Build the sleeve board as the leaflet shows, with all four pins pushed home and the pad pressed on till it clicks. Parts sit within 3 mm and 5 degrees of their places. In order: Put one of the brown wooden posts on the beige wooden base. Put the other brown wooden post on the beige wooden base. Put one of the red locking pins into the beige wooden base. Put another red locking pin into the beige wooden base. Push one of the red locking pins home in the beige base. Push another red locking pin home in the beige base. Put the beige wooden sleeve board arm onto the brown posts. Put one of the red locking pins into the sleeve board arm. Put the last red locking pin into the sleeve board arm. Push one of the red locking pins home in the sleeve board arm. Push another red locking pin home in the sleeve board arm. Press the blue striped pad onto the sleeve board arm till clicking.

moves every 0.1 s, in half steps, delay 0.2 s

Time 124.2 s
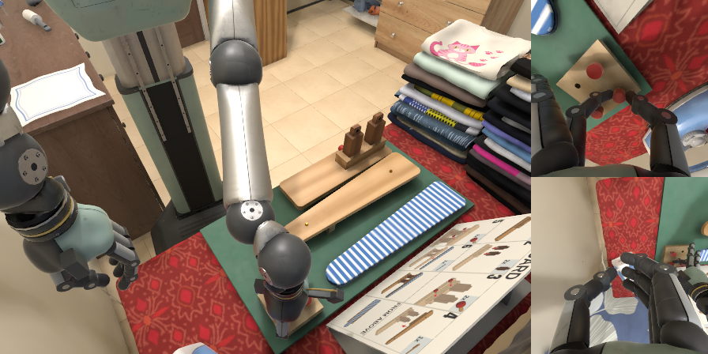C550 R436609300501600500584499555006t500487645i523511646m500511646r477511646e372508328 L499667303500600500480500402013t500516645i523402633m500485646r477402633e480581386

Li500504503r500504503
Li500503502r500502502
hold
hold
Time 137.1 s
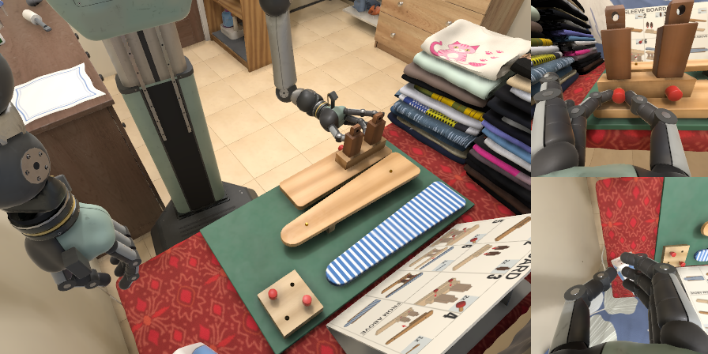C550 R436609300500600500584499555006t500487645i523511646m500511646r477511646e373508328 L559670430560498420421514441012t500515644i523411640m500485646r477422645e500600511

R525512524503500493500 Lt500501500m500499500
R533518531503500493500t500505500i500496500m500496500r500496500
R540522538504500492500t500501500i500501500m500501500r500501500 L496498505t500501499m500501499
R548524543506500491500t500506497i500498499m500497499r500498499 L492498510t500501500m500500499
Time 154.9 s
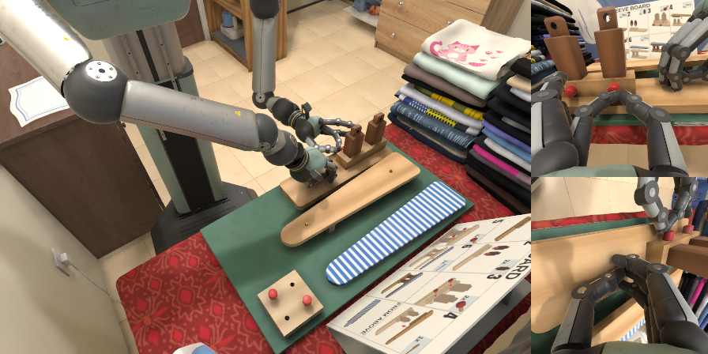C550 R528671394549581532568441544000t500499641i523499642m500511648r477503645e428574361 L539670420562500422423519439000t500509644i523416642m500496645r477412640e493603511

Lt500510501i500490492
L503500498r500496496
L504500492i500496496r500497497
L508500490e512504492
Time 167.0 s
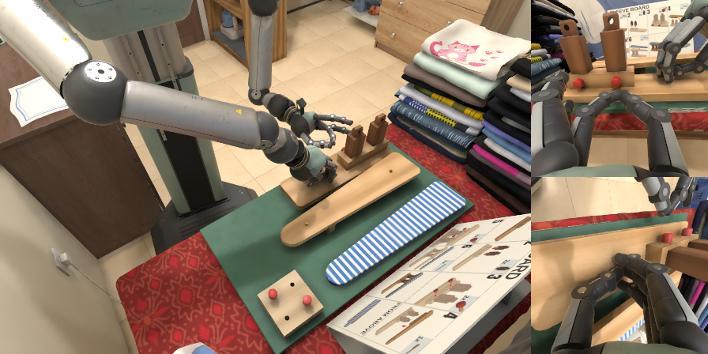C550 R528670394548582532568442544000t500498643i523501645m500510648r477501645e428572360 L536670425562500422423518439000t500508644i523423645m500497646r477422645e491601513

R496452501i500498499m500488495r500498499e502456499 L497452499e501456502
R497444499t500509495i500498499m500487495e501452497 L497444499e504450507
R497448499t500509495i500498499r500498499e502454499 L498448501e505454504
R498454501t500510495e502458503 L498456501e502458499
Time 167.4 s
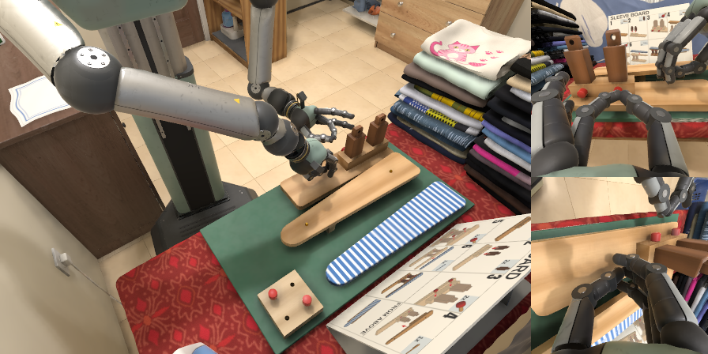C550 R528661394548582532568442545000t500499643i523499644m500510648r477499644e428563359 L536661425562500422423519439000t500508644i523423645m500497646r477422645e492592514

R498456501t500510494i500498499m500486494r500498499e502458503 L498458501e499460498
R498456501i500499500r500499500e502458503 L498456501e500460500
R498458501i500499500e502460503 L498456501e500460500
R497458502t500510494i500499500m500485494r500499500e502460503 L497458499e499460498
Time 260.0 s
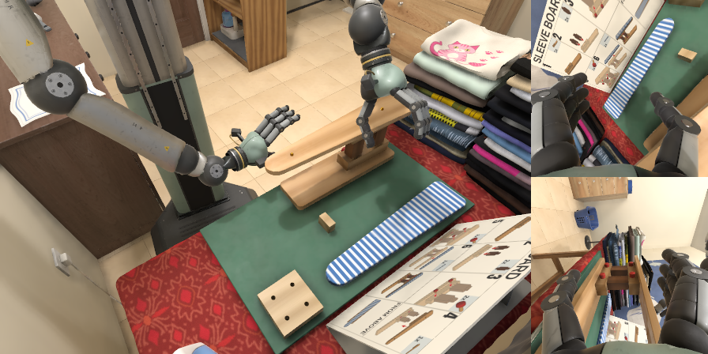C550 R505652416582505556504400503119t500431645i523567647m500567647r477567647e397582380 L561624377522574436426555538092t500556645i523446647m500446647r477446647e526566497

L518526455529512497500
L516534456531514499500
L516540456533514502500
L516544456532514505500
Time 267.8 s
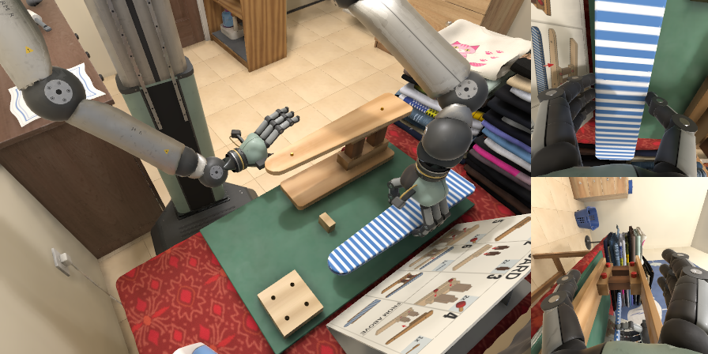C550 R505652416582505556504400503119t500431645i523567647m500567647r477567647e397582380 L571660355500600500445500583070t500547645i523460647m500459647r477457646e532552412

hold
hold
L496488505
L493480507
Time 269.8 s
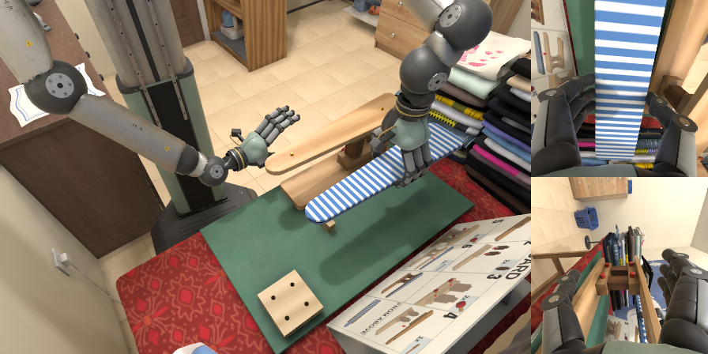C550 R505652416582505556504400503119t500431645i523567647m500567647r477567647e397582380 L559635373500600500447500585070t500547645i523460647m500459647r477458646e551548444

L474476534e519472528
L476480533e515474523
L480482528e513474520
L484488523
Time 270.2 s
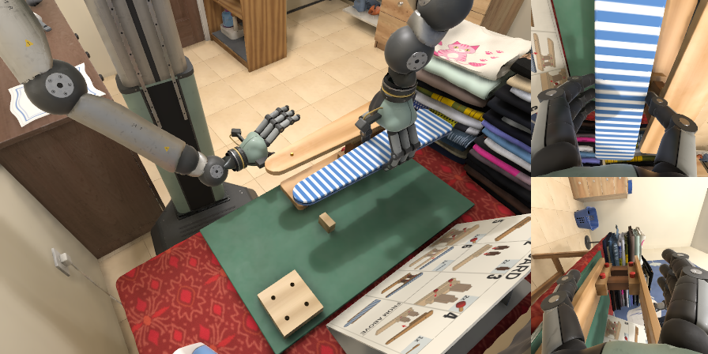C550 R505652416582505556504400503119t500431645i523567647m500567647r477567647e397582380 L554631381501600500447501585070t500547645i523460646m500459647r477458646e555542452

L488492515e507486507
L493496507501500502500
hold
hold
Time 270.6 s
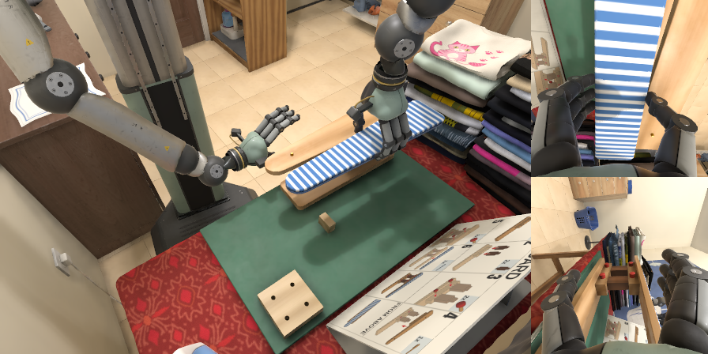C550 R505652416582505556504400503119t500431645i523567647m500567647r477567647e397582380 L551629385500600500448500585070t500547645i523460646m500459647r477458646e556539454

L497496502
hold
hold
L494498506
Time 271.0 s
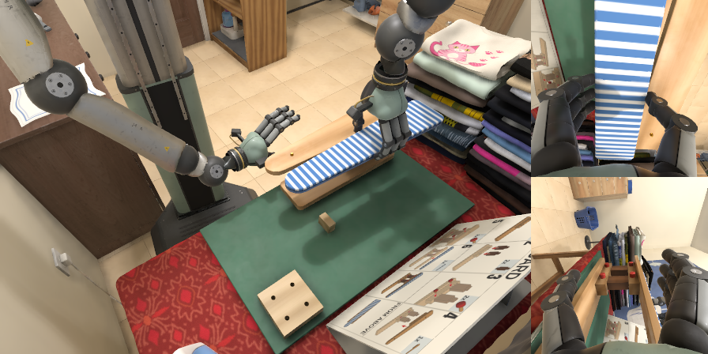C550 R505652416582505556504400503119t500431645i523567647m500567647r477567647e397582380 L551629385500600500447500585070t500547645i523460646m500459647r477458646e556539454

L492498513e504490507
L487498520
L482496524e508484516
L479498530e509478518
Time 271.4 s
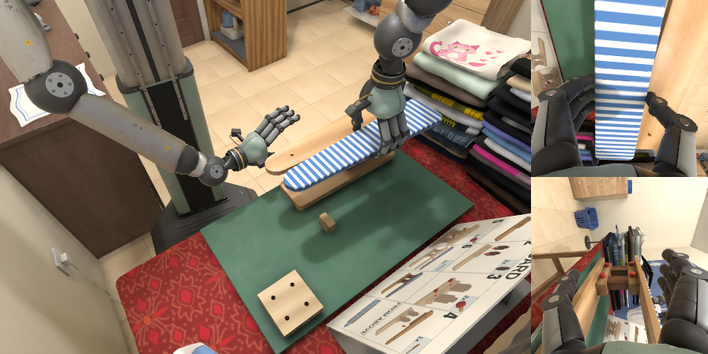C550 R505652416582505556504400503119t500431645i523567647m500567647r477567647e397582380 L550629386500600500447500585070t500547645i523460646m500459647r477458646e557537456

L479496533
L480496535
L479498533
L479498533
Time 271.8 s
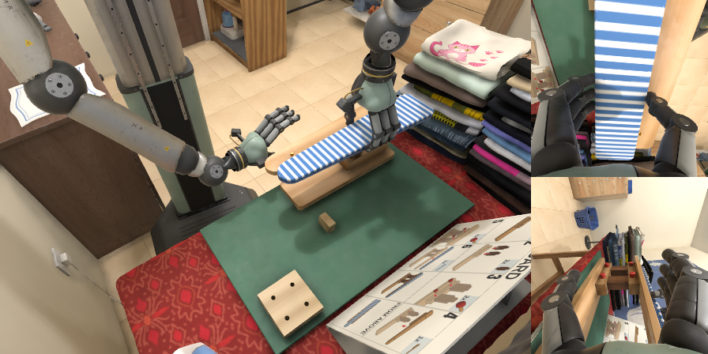C550 R505652416582505556504400503119t500431645i523567647m500567647r477567647e397582380 L546629393500600500447500585070t500547645i523460646m500459647r477458646e559534461

L479498533
L479498530
L483498525
L486498519
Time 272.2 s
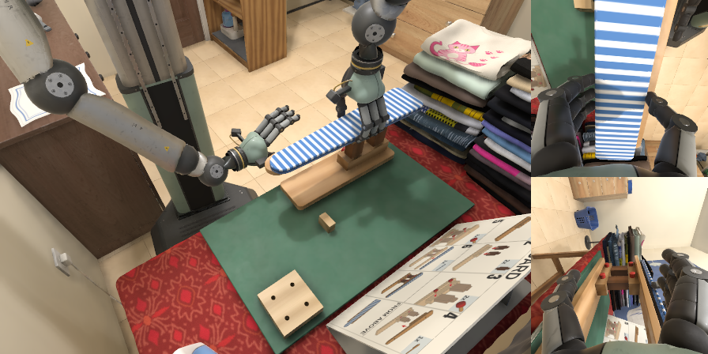C550 R505652416582505556504400503119t500431645i523567647m500567647r477567647e397582380 L542629400500600500447500585070t500546645i523460646m500459647r477458646e559532466

L491498511
L494498506
hold
hold
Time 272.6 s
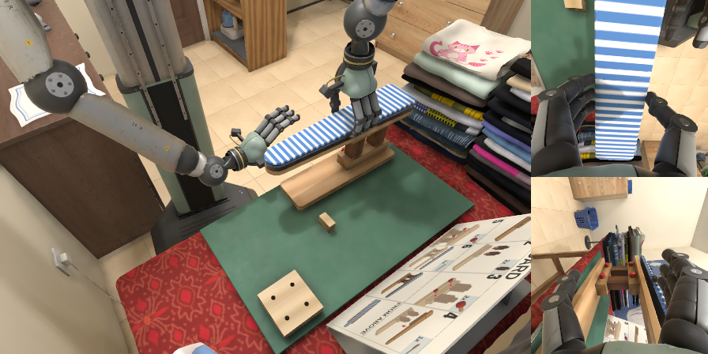C550 R505652416582505556504400503119t500431645i523567647m500567647r477567647e397582380 L540629403500600500447500585070t500546645i523460646m500459647r477458646e559531468

hold
L497496502
L497498502
L498500501
L497504499
L496504501
L497504502
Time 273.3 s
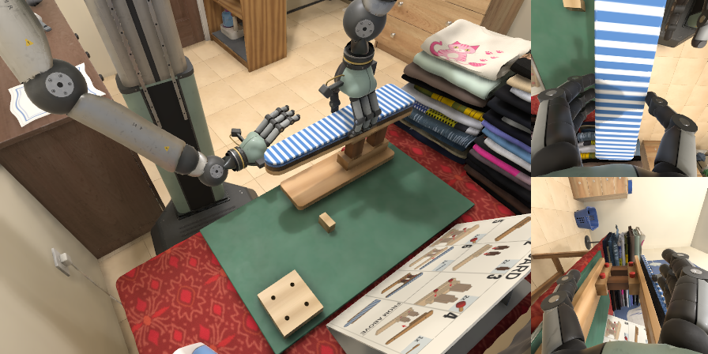C550 R505652416582505556504400503119t500431645i523567647m500567647r477567647e397582380 L540630403500600500447500585070t500546645i523460646m500459647r477458646e559531468

L498502501
L498502501
L498502501
L497502502
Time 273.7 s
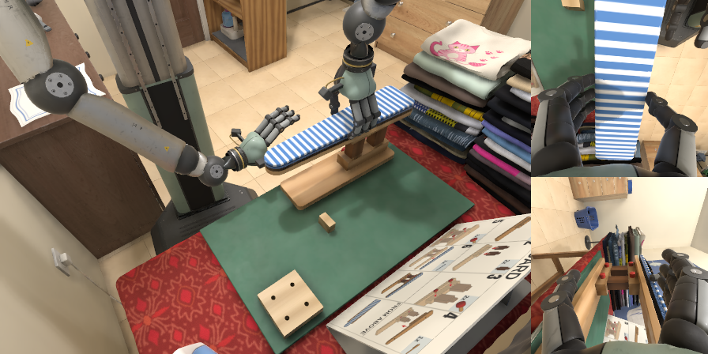C550 R505652416582505556504400503119t500431645i523567647m500567647r477567647e397582380 L540631403500600500447500585070t500546645i523460646m500459647r477458646e559532468

L496502501
L497502499
L498502501
L497502502
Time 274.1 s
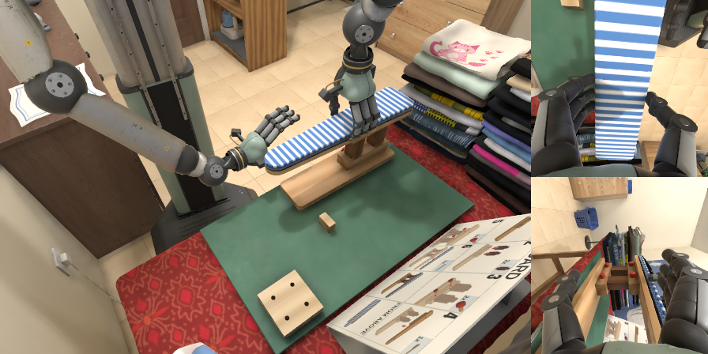C550 R505652416582505556504400503119t500431645i523567647m500567647r477567647e397582380 L540632403500600500447500585070t500546645i523460646m500459647r477458646e559532468

Le502496496
L497502499
hold
L498500501
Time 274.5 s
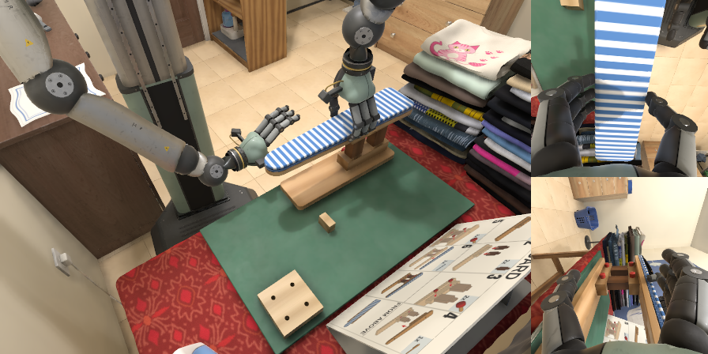C550 R505652416582505556504400503119t500431645i523567647m500567647r477567647e397582380 L540632403500600500448500585070t500546645i523460646m500459647r477458646e559532467

L498498501
hold
hold
hold
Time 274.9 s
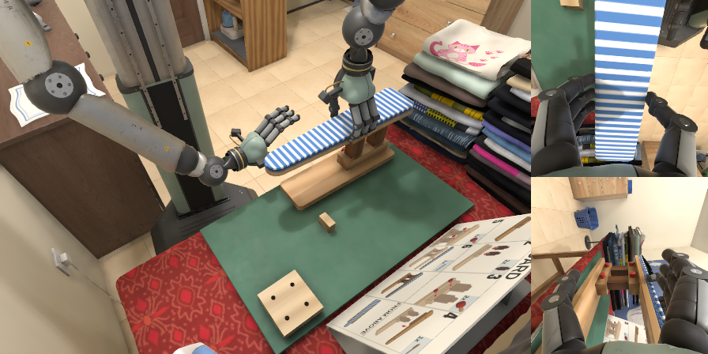C550 R505652416582505556504400503119t500431645i523567647m500567647r477567647e397582380 L540633403500600500447500585070t500546645i523460646m500459647r477458646e559532467

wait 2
L497500502
L497504502
L498506501
L498508501
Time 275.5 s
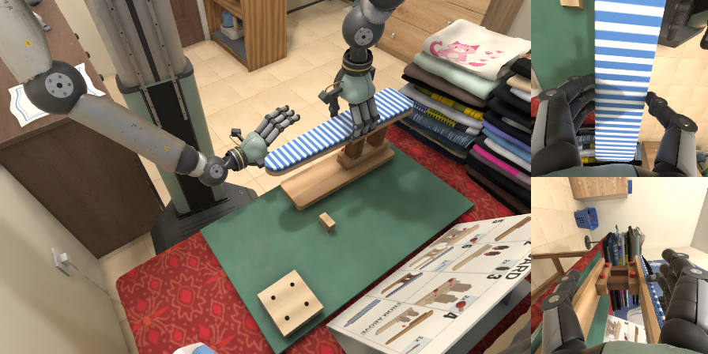C550 R505652416582505556504400503119t500431645i523567647m500567647r477567647e397582380 L540633403500600500447500585070t500547645i523460646m500459646r477458646e559532467

hold
hold
L499508503
hold
L498510504
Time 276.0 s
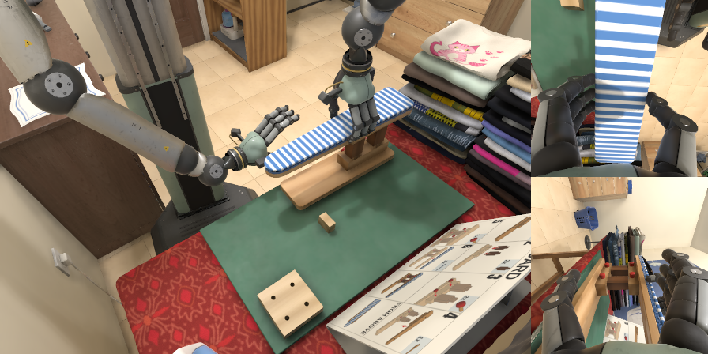C550 R505652416582505556504400503119t500431645i523567647m500567647r477567647e397582380 L540633403500600500447500585070t500547645i523460646m500459646r477458646e559532467

hold
L498508504
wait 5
L499506503
L499500503
L498496504
L498490504
L497488502
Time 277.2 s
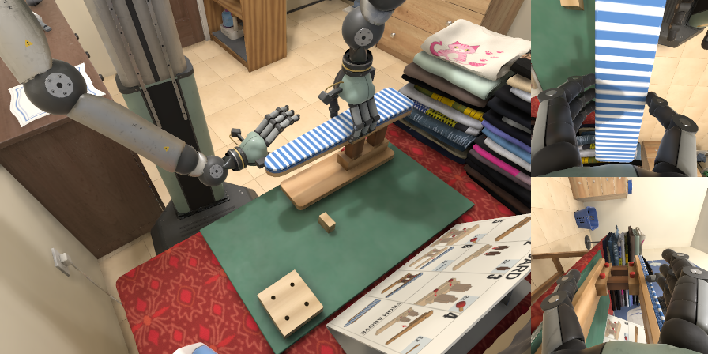C550 R505652416582505556504400503119t500431645i523567647m500567647r477567647e397582380 L540633403500600500447500585070t500547645i523460646m500459646r477458646e559532467

L496488501
hold
hold
hold
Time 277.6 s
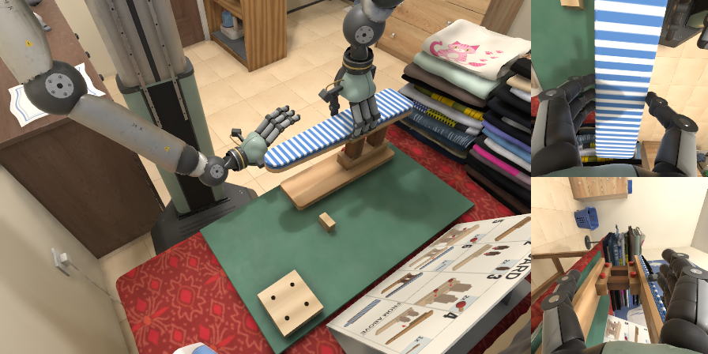C550 R505652416582505556504400503119t500431645i523567647m500567647r477567647e397582380 L540632403500600500447500585070t500547645i523460646m500459646r477458646e559532468

hold
hold
hold
hold
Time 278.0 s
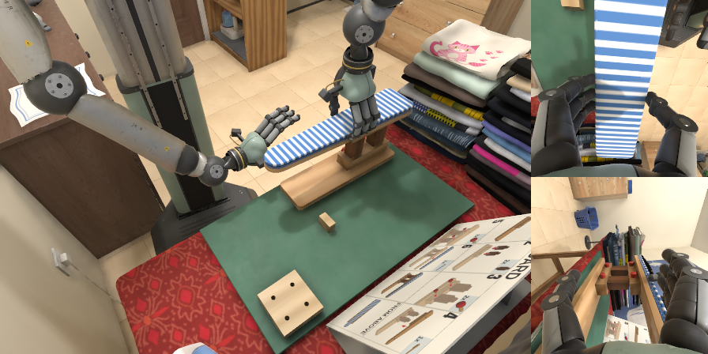C550 R505652416582505556504400503119t500431645i523567647m500567647r477567647e397582380 L540632403500600500447500585070t500547645i523460646m500459646r477458646e559532468

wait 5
L498496501
L498498501
L497500502
L497500502
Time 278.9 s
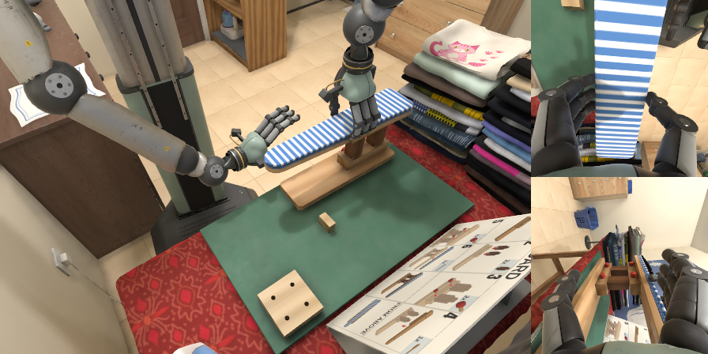C550 R505652416582505556504400503119t500431645i523567647m500567647r477567647e397582380 L540632403500600500447500585070t500547645i523460646m500459646r477458646e559532468

L497502502
hold
L498502501
hold
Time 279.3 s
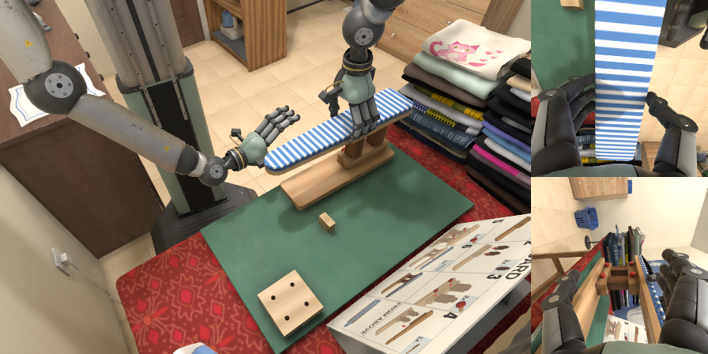C550 R505652416582505556504400503119t500431645i523567647m500567647r477567647e397582380 L540633403500600500447500585070t500547645i523460646m500459646r477458646e559532467

hold
hold
hold
hold
L499498503
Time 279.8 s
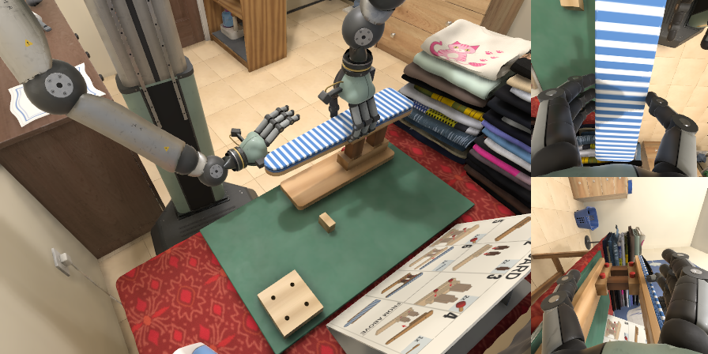C550 R505652416582505556504400503119t500431645i523567647m500567647r477567647e397582380 L540633403500600500447500585070t500547645i523460646m500459646r477458646e559532467

hold
L498500501
hold
hold
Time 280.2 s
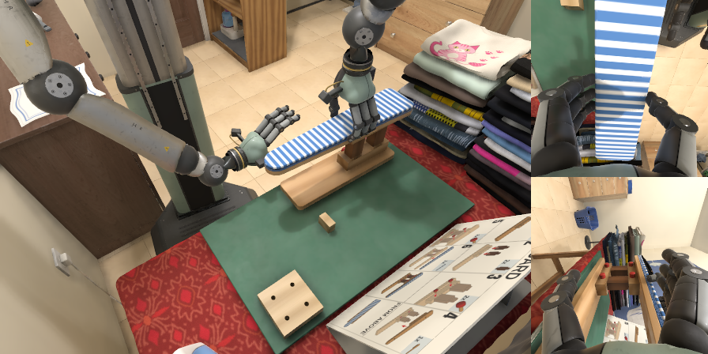C550 R505652416582505556504400503119t500431645i523567647m500567647r477567647e397582380 L540633403500600500447500585070t500547645i523460646m500459646r477458646e559532467

hold
Lt500485499i500508499m500508499r500508500
Lt500497500i500501500m500501500r500501500
Lt500501500i500499500m500499500r500499500
hold
Lt500501500i500499500m500499500r500499500
Li500499500m500499500r500499500
Lt500503500i500496500m500496500r500496500
Lt500507500i500490500m500491500r500492500
Lt500510500i500487500m500488500r500490500
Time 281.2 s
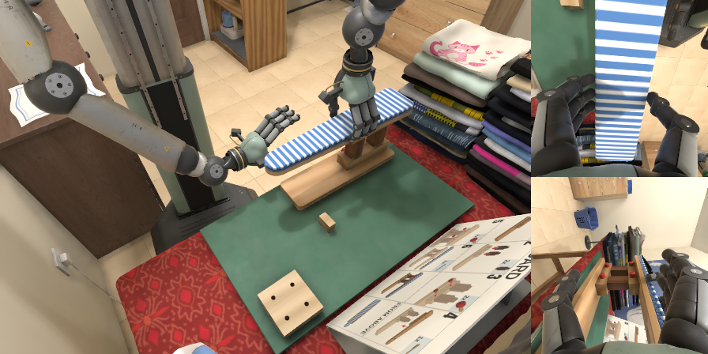C550 R505652416582505556504400503119t500431645i523567647m500567647r477567647e397582380 L540633403500600500447500585075t500550644i523458646m500457646r477456646e559532467

Lt500511500i500487500m500488500r500489500
Lt500510500i500488500m500488500r500489500
Lt500509500i500488500m500489500r500489500
Lt500512500i500490500m500489500r500491500
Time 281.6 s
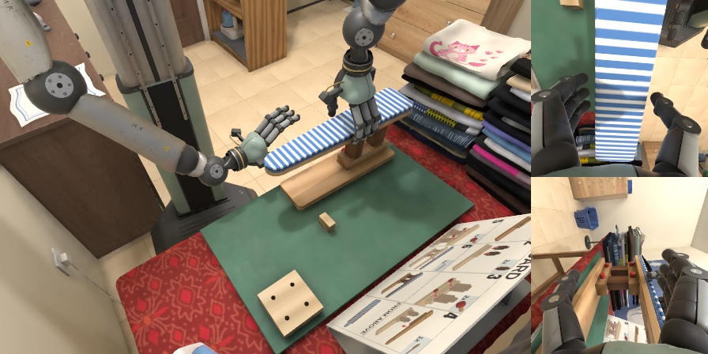C550 R505652416582505556504400503119t500431645i523567647m500567647r477567647e397582380 L540633403500600500447500585098t500560645i523444647m500444647r477444646e559532467

L497498502t500511500i500491500m500491500r500492500
Lt500506500i500494500r500493500
hold
hold
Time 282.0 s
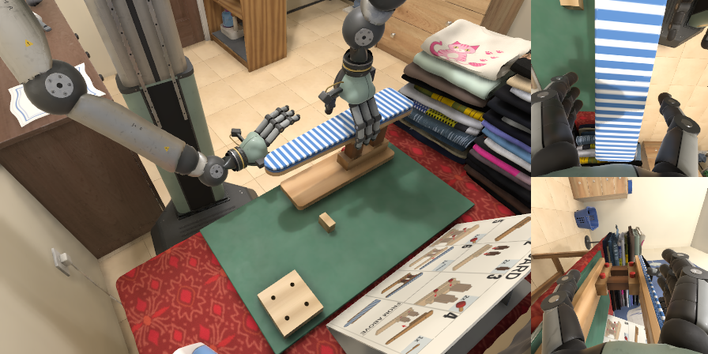C550 R505652416582505556504400503119t500431645i523567647m500567647r477567647e397582380 L540633403500600500447500585123t500572645i523431647m500431647r477432646e559532467

hold
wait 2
L498496501
hold
L497492499
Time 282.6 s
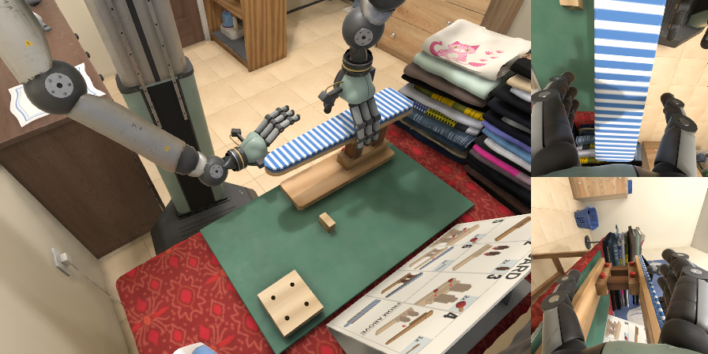C550 R505652416582505556504400503119t500431645i523567647m500567647r477567647e397582380 L540633403500600500447500585125t500573645i523429647m500429647r477429646e559532467

L496486501
L496478501
L498470501
L498464501499500498500
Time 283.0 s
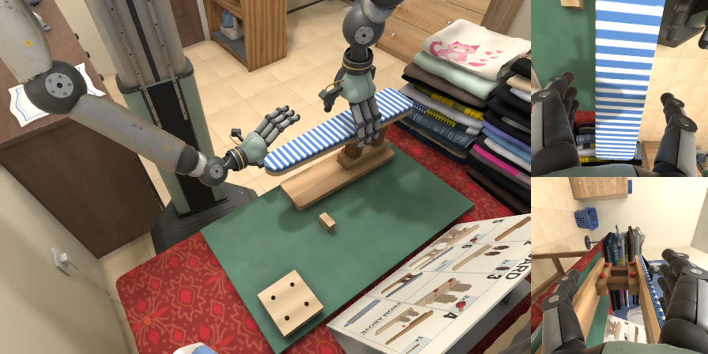C550 R505652416582505556504400503119t500431645i523567647m500567647r477567647e397582380 L540631403500600500447500585125t500573645i523429647m500429647r477429646e559531468

L495462503495500496500
L494464506492500496500
L494470506492500496500
L494480506495500496500
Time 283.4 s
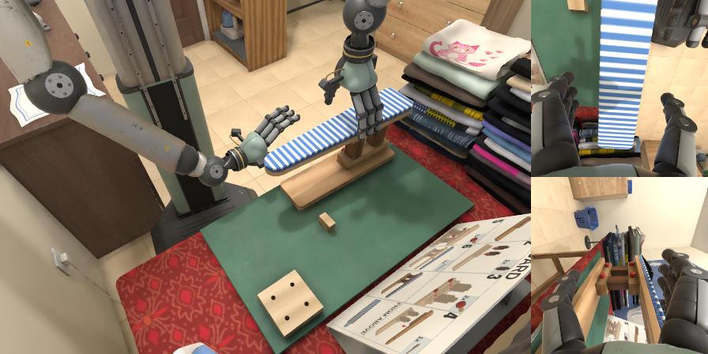C550 R505652416582505556504400503119t500431645i523567647m500567647r477567647e397582380 L540624403502600498447503585125t500573645i523429647m500430647r477429646e560527471

L495490503
L496496501
hold
hold
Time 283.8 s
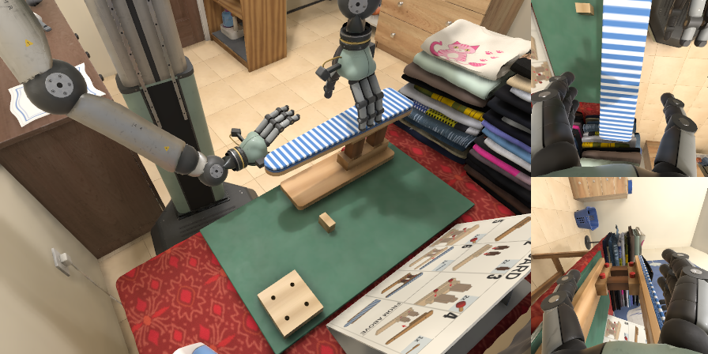C550 R505652416582505556504400503119t500431645i523567647m500567647r477567647e397582380 L540620404504600495448507585125t500573645i523429647m500430647r477429646e560525473

hold
hold
L498500501
L500500500
hold
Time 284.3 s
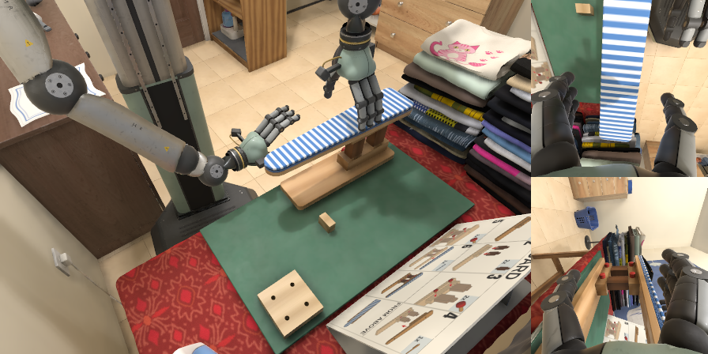C550 R505652416582505556504400503119t500431645i523567647m500567647r477567647e397582380 L540621404504600495448507585125t500573645i523429647m500429647r477429646e560525472

hold
hold
R490496499t500497500i500503500m500503500r500503500 L495490503496500498500t500502500i500498500m500497500r500498500
R482494495498500501500t500494500i500506500m500506500r500506500 L497482507495498496500t500503500i500497500r500497500
R473492492t500494500m500506500r500506500 L498474511495498496500
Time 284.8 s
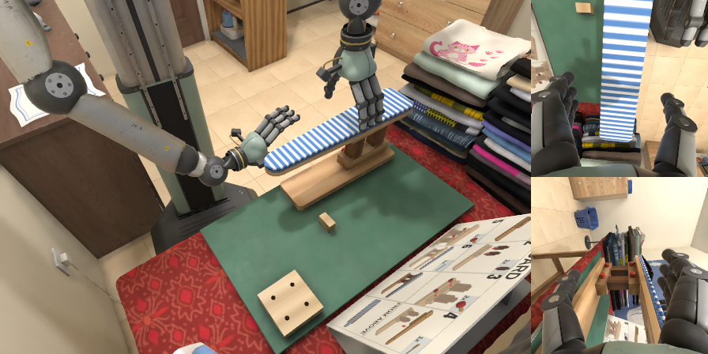C550 R505652416582505556504400503119t500431645i523568647m500567647r477567647e396582379 L540621404504600494448507585126t500573645i523429647m500429647r477429646e560525473

R466492489498500504500i500503500 L496468512492498496500m500499500
R458490487498500504500 L497464517488496493500
R455488487498500504500 L497466521488496493500
R454486485498500504500 L496468527488498493500
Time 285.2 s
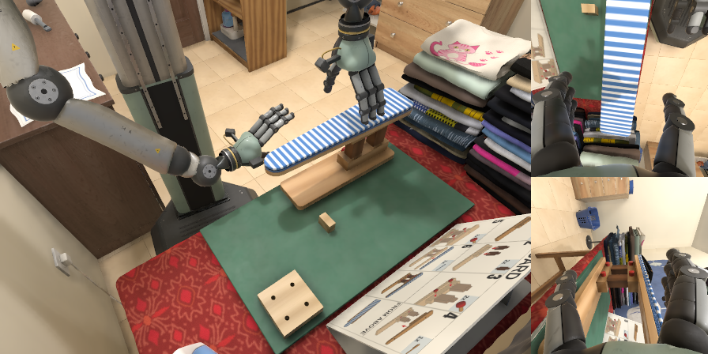C550 R499651414582508556507400504126t500424645i523574646m500574646r477574646e388581372 L540615406507599489447513584126t500576645i523426647m500426646r477426646e560519479

R452486486498500504500 L498472530488500493500
R452486486497500502500 L497476535490500492500
R452486486497498502500 L498478537488500493500
R453486483498498504500 L497480543488500493500
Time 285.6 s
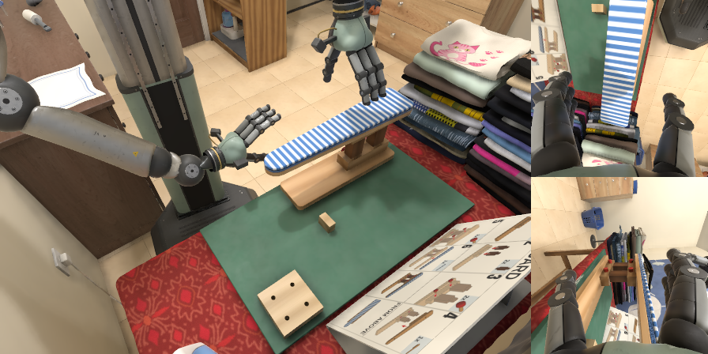C550 R490648411582511556510401506126t500424645i523574646m500574646r477574647e378578363 L540609411513597481446523581126t500576645i523426647m500426646r477426646e558509489

R453488483498500504500 L498482547488500493500
R458488487498500504500e470478472 L497486545489500495500
R463490488 L498490540491500494500
R472492490498500501500 L499494532494500494500e475474535
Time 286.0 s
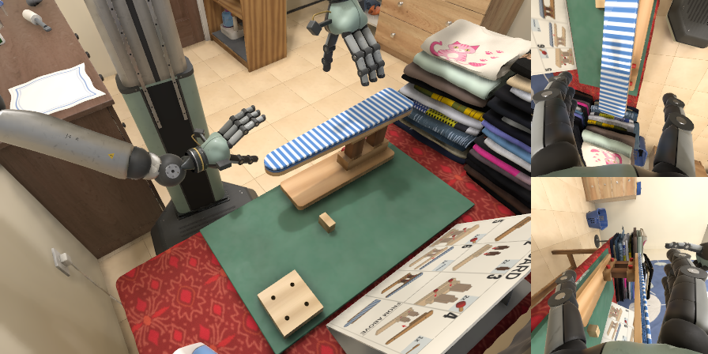C550 R480646407582515556513401508126t500424645i523574646m500574646r477574647e370573356 L540605420518595473448532579126t500576645i523426647m500426646r477426646e553494499

R479496494498500501500 L500498522495500496500e478496536
L498498511
R496498501
hold
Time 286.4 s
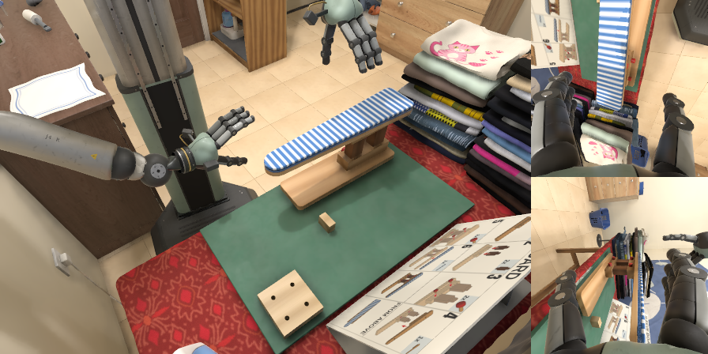C550 R475644405582517555514401510126t500424645i523574646m500574646r477574647e366571354 L540604426521593469449537577126t500576645i523426647m500426646r477426646e549490505

hold
hold
hold
hold
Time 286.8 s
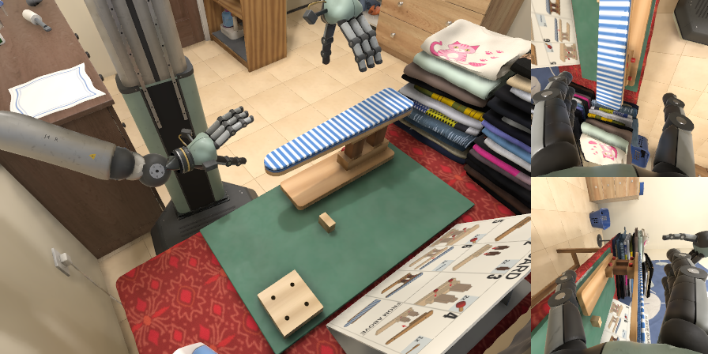C550 R475644405581517555514401509126t500424645i523574646m500574646r477574647e366571354 L540604426521593469449537577126t500576645i523426647m500426646r477426646e549490505

hold
hold
hold
hold
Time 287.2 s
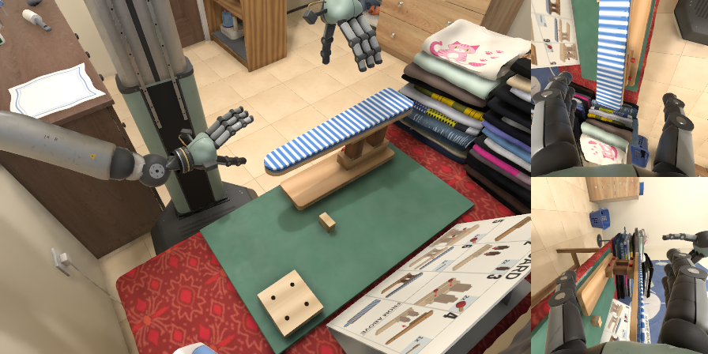C550 R475644405582517555514401510126t500424645i523574646m500574646r477574647e366571354 L540604426521593469449537577126t500576645i523426647m500426646r477426646e549490505

hold
R498498501
hold
